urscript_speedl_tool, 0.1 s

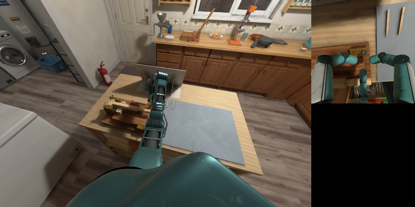R -19 564 518, 0 100 0, 62 0 -78, 33, tips 0 -24 136, 21 12 136, -22 12 136. Base. Head -45 50. Camera 694, 0 77 64, 100 0 0

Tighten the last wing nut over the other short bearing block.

speedl(in_tool([0.000, 0.000, 0.000, 0.00, 0.00, 0.00]), a=5)
rq_move(199)
set_thumb([0.000, 0.000, 0.000])
set_index([0.000, 0.000, 0.000])
set_middle([0.000, 0.000, 0.000])
set_base([0.000, 0.000, 0.00])
set_head([0.00, 0.00])
